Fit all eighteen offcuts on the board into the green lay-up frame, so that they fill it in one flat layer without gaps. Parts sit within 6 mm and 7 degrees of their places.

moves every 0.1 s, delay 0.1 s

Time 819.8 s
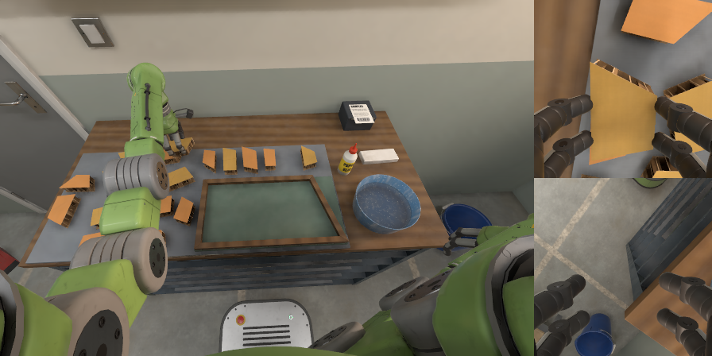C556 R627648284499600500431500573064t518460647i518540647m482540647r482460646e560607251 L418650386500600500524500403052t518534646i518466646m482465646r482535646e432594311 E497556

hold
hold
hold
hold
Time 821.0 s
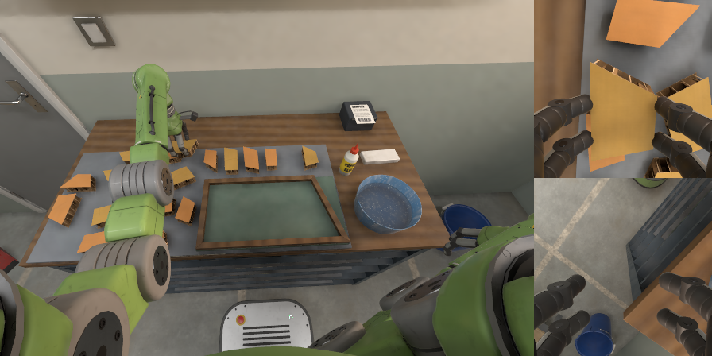C556 R628648284500600500431500573064t518460647i518540647m482540647r482460646e562607251 L426650382500600500506500400052t518534646i518466646m482465646r482535646e438598306 E497556

L551500469500539500500
L556500466499542500500
L558500465499544500500
L558500465498545500500
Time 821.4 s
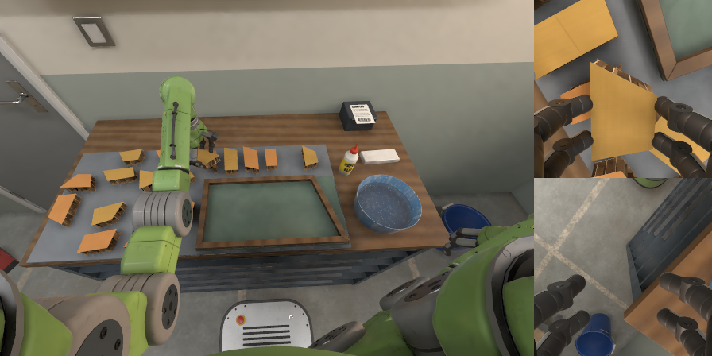C556 R628648284500600500431500573064t518460647i518540647m482540647r482460646e562607251 L448650369499600502450501414052t518534646i518466646m482465646r482535646e448608294 E497556

L558500466498545500500
L558500466498545500500
L558500466499545499500
L558500465499544499500
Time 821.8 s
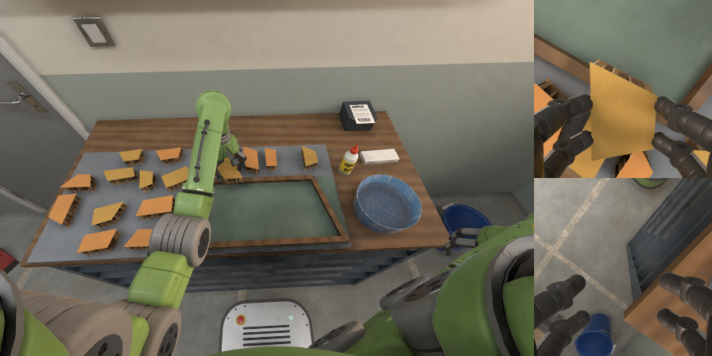C556 R627648284500600500431500573064t518460647i518540647m482540647r482460646e562607251 L472650355499600501408500462052t518534646i518466646m482465646r482535646e457612283 E497556

L557500465499544500500
L558500465499545500500
L558500466498545499500
L558500466499545499500
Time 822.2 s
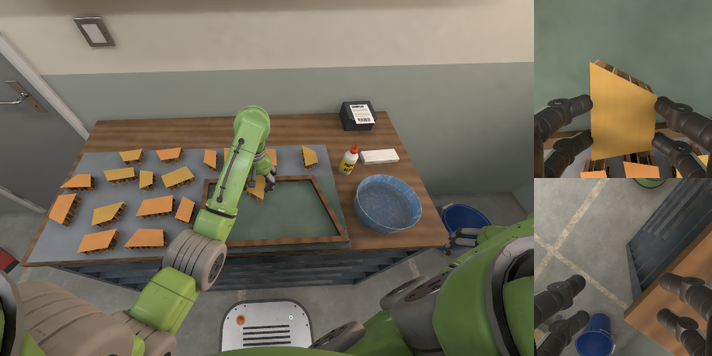C556 R627648284500600500431500573064t518460647i518540647m482540647r482460646e561607252 L496650341500600501403499525052t518534646i518466646m482465646r482535646e465614276 E497556

L558500465499545500500
L558500465499544500500
L557500465499544499500
L556499466499544499500
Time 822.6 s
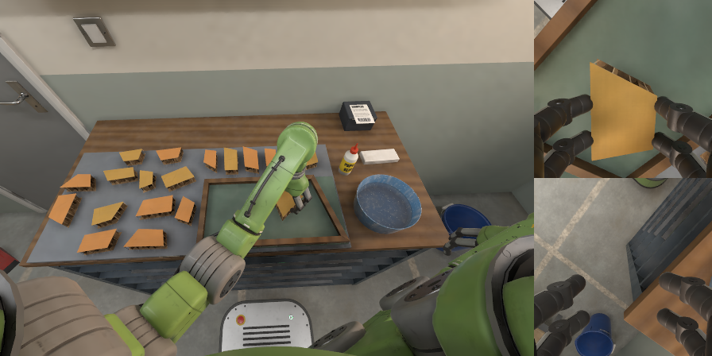C556 R627648284500600500431500573064t518460647i518540647m482540647r482460646e561607252 L520650327499600500438499578052t518534646i518466646m482465646r482535646e474615272 E497556

L553499467500542499500
L545499472500535499500
L535499478500527499500
L521499486500517499500
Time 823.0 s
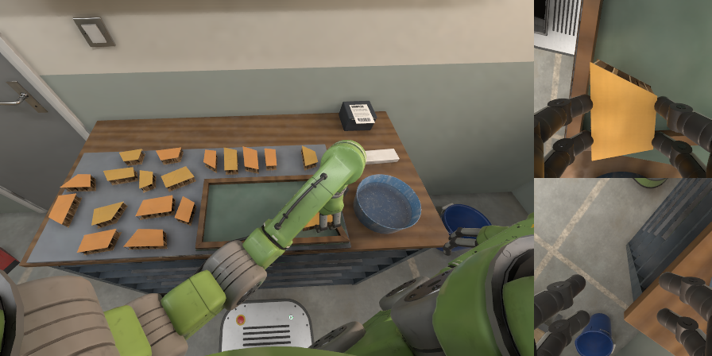C556 R627648284500600500431500573064t518460647i518540647m482540647r482460646e561607252 L540650315499600500486500599052t518534646i518466646m482465646r482535646e484615270 E497556

L510500493500509499500
hold
L500499499
hold
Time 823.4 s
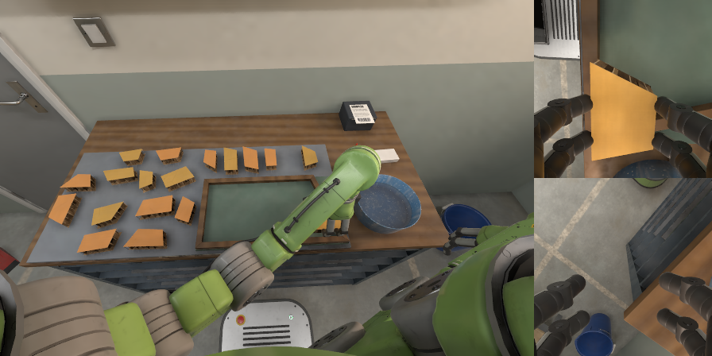C556 R627648284500600500431500573064t518460647i518540647m482540647r482460646e561607252 L543651313500600500494500600052t518534646i518466646m482465646r482535646e485615270 E497556

hold
L497502499
L496506500
L497513500e497506499
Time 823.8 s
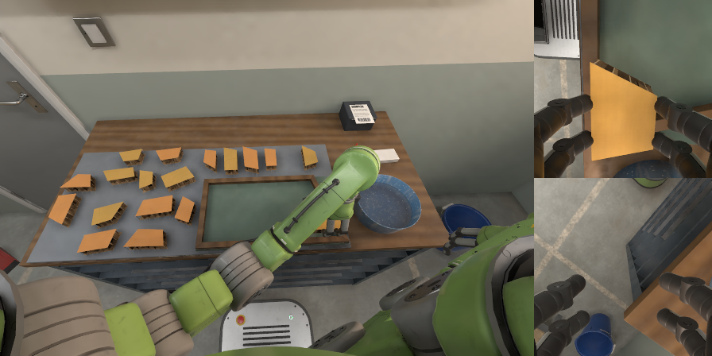C556 R627648284500600500431500573064t518460647i518540647m482540647r482460646e561607252 L542651314500600500493500600052t518534646i518466646m482465646r482535646e485616269 E497556

L499518499e497507498
L500520498e497507497
L501517497
L503510496
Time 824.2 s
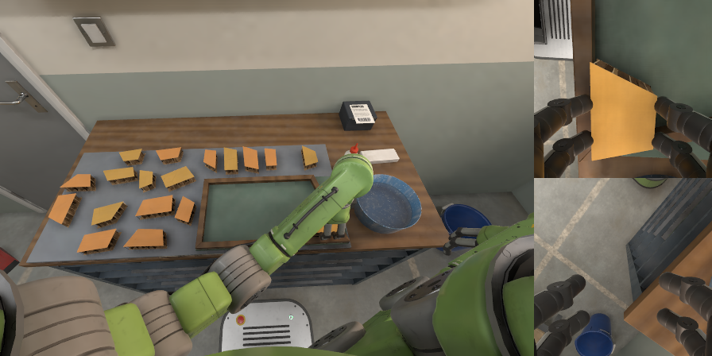C556 R627648284500600500431500573064t518460647i518540647m482540647r482460646e561607252 L542659313500600500493500600052t518534646i518466646m482465646r482535646e484619268 E497556

L504504495t500493499i500510498m500510498r500490498
L503500496t500498500i500503500m500504500r500496500
Lt500501500i500499500m500499500r500501500
Lt500501500i500498500m500498500r500501500
